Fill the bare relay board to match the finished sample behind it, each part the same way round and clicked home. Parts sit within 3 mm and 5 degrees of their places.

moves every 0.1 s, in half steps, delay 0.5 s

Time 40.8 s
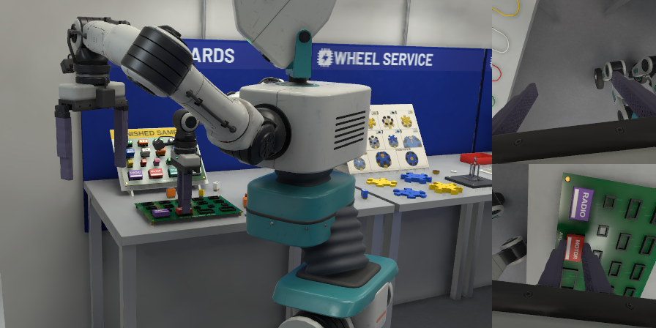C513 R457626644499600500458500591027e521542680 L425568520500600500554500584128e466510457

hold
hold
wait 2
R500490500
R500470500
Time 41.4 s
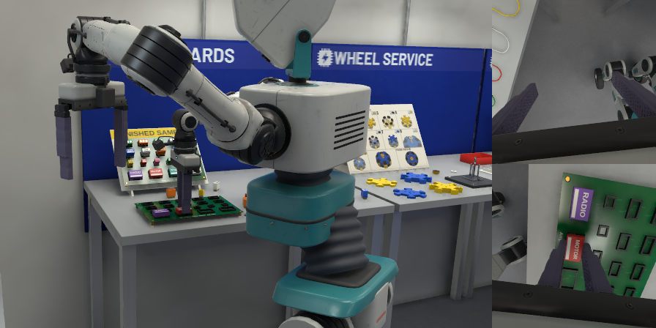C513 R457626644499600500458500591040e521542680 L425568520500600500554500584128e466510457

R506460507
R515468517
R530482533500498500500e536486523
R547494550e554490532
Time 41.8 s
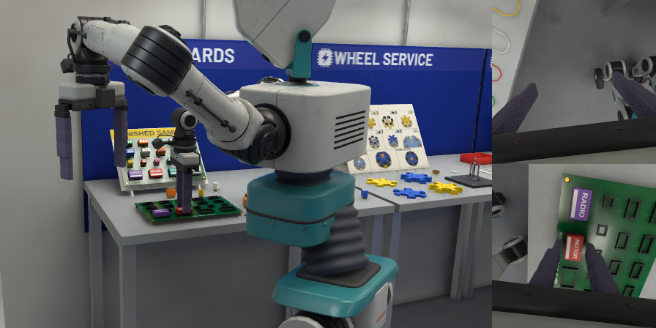C513 R457625644500600500459500591040e521541680 L425568520500600500554500584128e466510457

R561500569e578498541
R575502583498498499500e592500540
R582500592
R587498596500498500500
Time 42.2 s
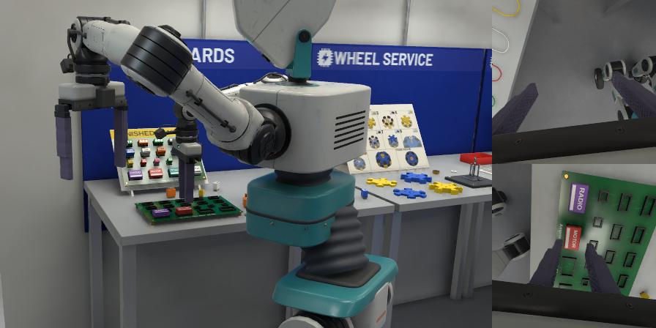C513 R461618648500600500458500591040e526537683 L425568520500600500554500584128e466509457

R589500597501496498500
R588502599e607504512
R586500598501498498500
R586500598
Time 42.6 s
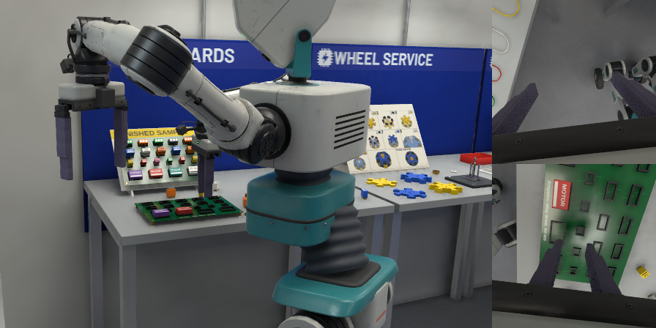C513 R476618665500600500457500590040e546537691 L425568520500600500554500584128e466510457

R588500599501498498500
R588500599
R586500598503498499500
R587500596503496499500
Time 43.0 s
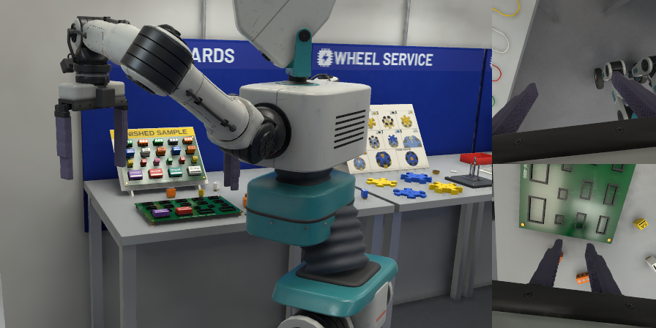C513 R496618686499600499455500589040e570539694 L425568520500600500554500584128e466509457

R589500597
R588500599501498498500
R585500595
R580500591500498500500
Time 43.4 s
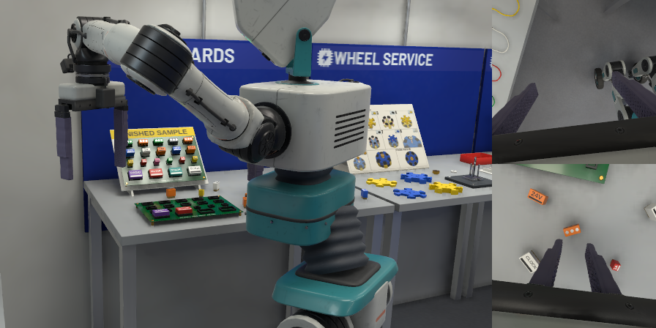C513 R517618710500600500453500588040e588543691 L425568520500600500554500584128e466509457

R571502581502498501500
R558508566503498499500
R541514548
R524520531503498499500
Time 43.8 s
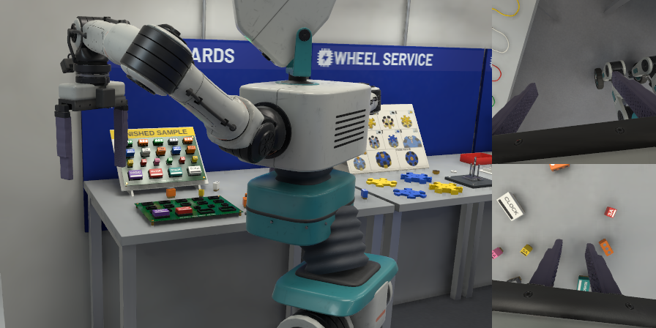C513 R535618729500600499452501588040e597545688 L425568520500600500554500584128e466509457

R513530516
R504542506
R499542502
R497532501
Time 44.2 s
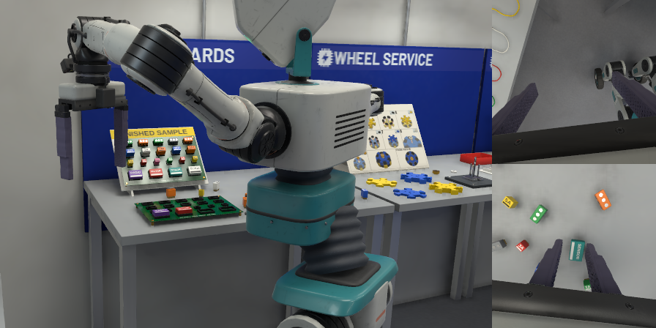C513 R549620744500600499451501587040e598546688 L425568520500600500554500584128e466509457

R500520500e495494502 Le500500500
hold
hold
hold
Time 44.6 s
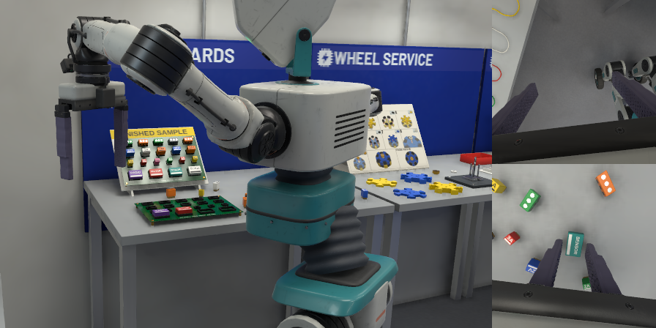C513 R550627746500600500450500587040e596547688 L425568520500600500554500584128e466509457

hold
R500500500500500500460
hold
hold
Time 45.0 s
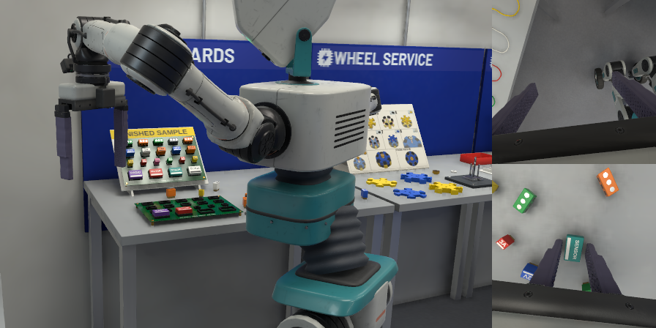C513 R550630746500600500450500587040e596546689 L425568520500600500554500584128e466509457

hold
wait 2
R500488500
R500468500
R494454493
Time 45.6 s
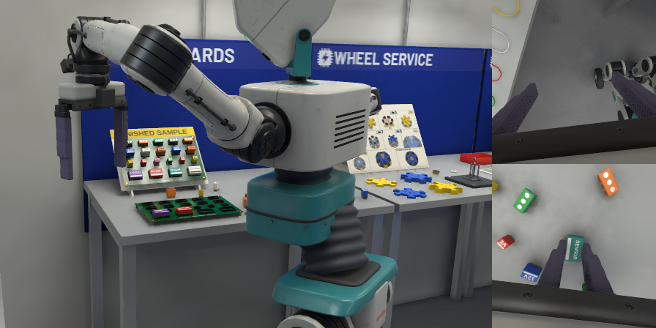C513 R550630746500600500450500587027e596546689 L425568520500600500554500584128e466509457

R486450482
R473456466
R458464447498502499500
R444474429
R431486413500502500500
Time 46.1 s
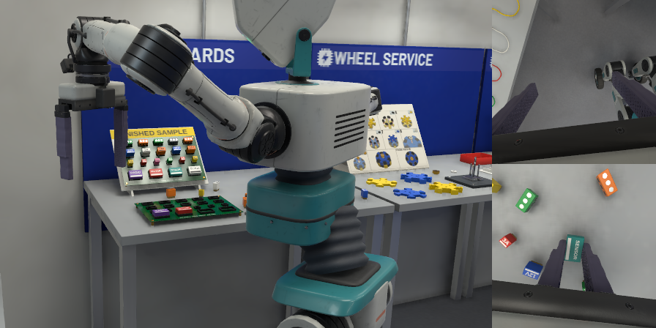C513 R549624745500600500450500587027e597545688 L425568520500600500554500584128e466509457

R423494406500504500500
R421498400
R418500397497502501500
R418502397497502501500e451484515
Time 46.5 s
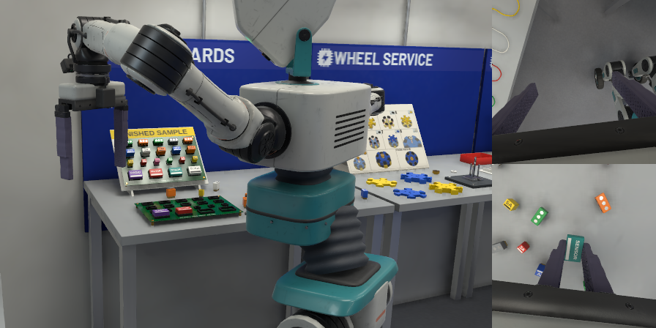C513 R540616734500600500451500587027e599545687 L425568520500600500554500584128e466509457

R418502397497502501500
R418500397497502501500
R418500397497504501500
R418500397e411484513
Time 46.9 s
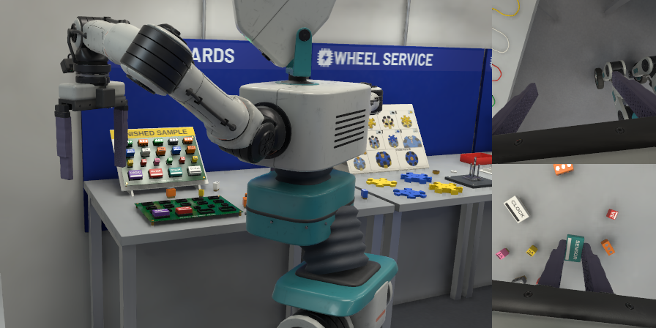C513 R523615713501600501453499588027e594544689 L425568520500600500554500584128e466509457

R418500397499502502500e401482507
R419500400e395484500
R420500402497502501500e398484492
R426500405497504501500
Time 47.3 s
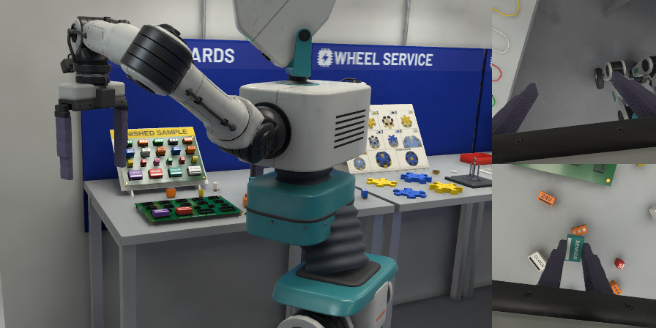C513 R505615691501600501455500589027e579541693 L425568520500600500554500584128e466509457

R434506416
R445514431499502502500
R459528450
R476542469
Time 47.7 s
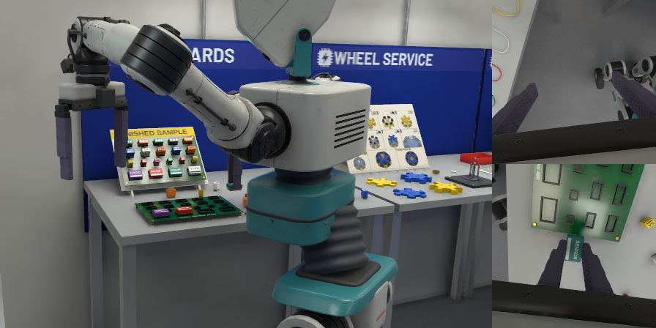C513 R489615671500600501456500590027e556537693 L425568520500600500554500584128e466509457

R486540486
R495520496
hold
hold
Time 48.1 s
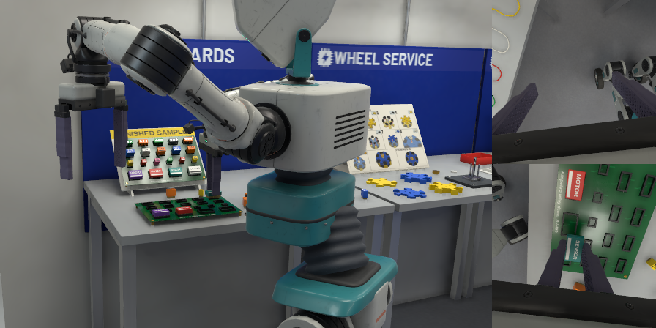C513 R475618653501600500458500591027e539537689 L425568520500600500554500584128e466509457

hold
R500506500e498498499
R501514498e496498499
R503512497
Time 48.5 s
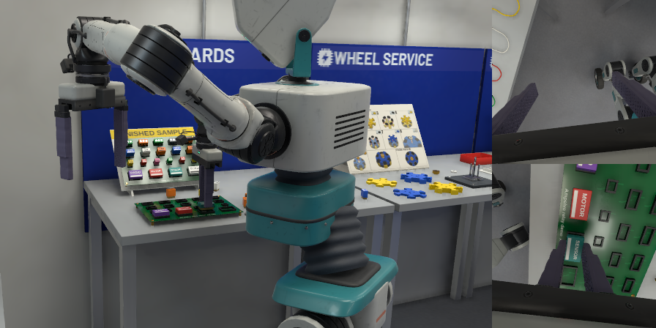C513 R473624651500600500458500591027e536540688 L425568520500600500554500584128e466509457

R503506497
R502506501
R500508504
R503514503
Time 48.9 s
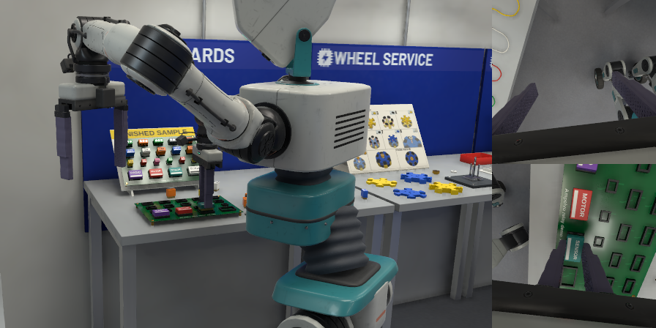C513 R473625651500600500458500591027e536540688 L425568520500600500554500584128e466509457

R506522500
R507528498
R509530499
R506520500
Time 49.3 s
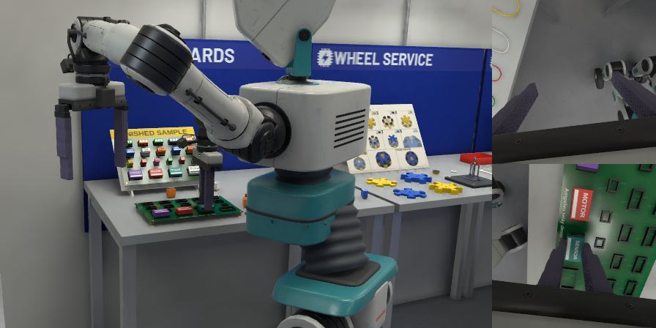C513 R473626651500600500458500591027e536540688 L425568519500600500554500584128e466509457

R504510500
R503502499
R500494500
hold
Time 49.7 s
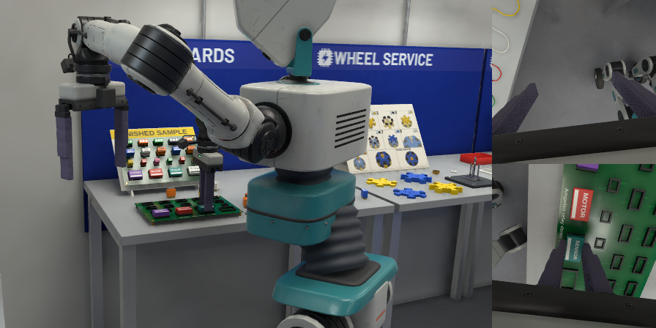C513 R473626651499600501458499591027e536541688 L426568519500600500554500584128e466509457

R500492500
hold
hold
R500492500500502500513
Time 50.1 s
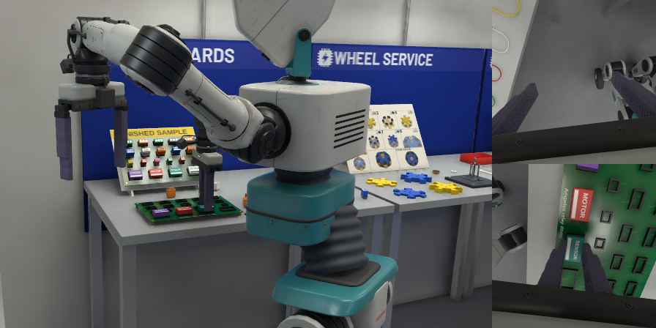C513 R473626651500600500458500591027e536541688 L425568520500600500554500584128e466509457

hold
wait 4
R500492500
R501470498
R507460503500498500500
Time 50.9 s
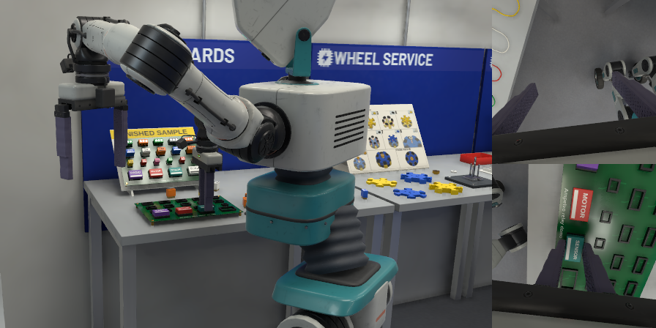C513 R473625651500600500459500591040e536540688 L425568519500600500554500584128e466509457

R517470511500494500500
R534484524500488500500
R553494534498482499500e561496519
R572498547498478499500e584500522
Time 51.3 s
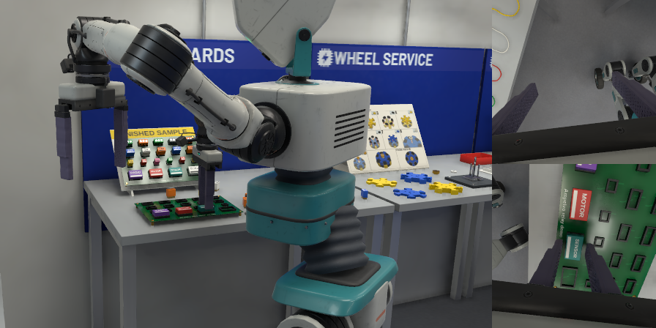C513 R473621651500600500459500591040e536539688 L425568520500600500554500584128e466509457

R585500557501472498500e602504520
R596500563501468498500e617508513
R601500565501468498500e627512504
R603500566501468498500e627518494
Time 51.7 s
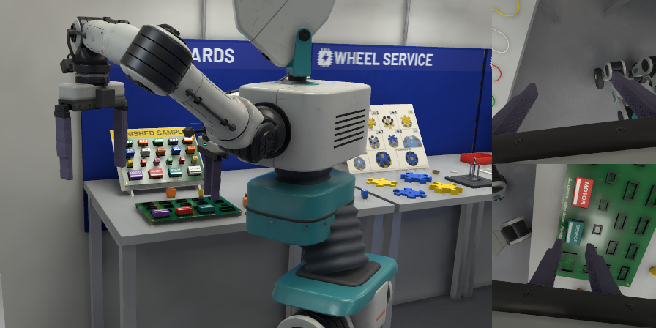C513 R482618657500600500449500586040e545537691 L425568520500600500554500584128e466509457

R601500565501466498500
R599500564501466498500
R595500560501468498500
R584502554501472498500
